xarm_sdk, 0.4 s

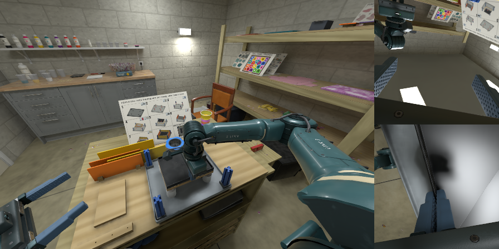R 378 -169 106, 2 -1 -100, 100 2 2, 3. L 367 156 242, 49 -87 7, 87 49 0, 110. Base. Head -23 33. Camera 112 -35 535, 77 -33 -54, -39 -92 0
right.set_servo_cartesian([377.7, -169.1, 106.0, 179.0, 0.8, 90.9])
right.set_gripper_position(27)
left.set_servo_cartesian([366.8, 155.6, 242.1, 1.5, 86.1, -58.9])
left.set_gripper_position(850)
base.move(0.0, 0.0, 0.0)
head.move(-22.9, 32.8)

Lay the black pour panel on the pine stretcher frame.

right.set_servo_cartesian([377.8, -169.3, 105.6, 179.1, 0.9, 90.9])
right.set_gripper_position(143)
left.set_servo_cartesian([366.5, 155.5, 242.0, 1.6, 86.1, -58.8])
base.move(-0.1, -0.1, 0.0)
